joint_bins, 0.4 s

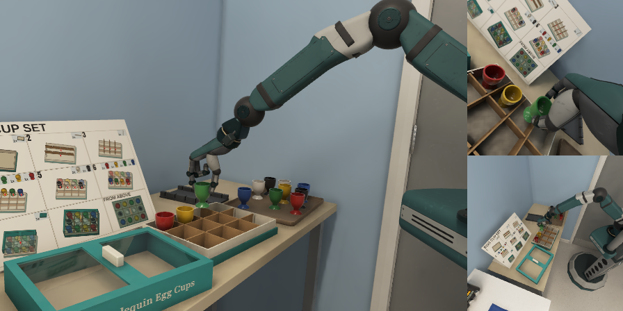R joints -56 45 85 13 0, 423 571 108, 0 0 -100, 56 83 0, 22, tips 15 21 124, 15 71 125, 6 45 63. Torso joints 618. Base. Camera -521 615 354, 98 -13 -16, -12 -99 6

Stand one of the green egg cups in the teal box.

127 144 127 113 128 18 128 128 128 128 128 128 128 128 128 128 128 128 128
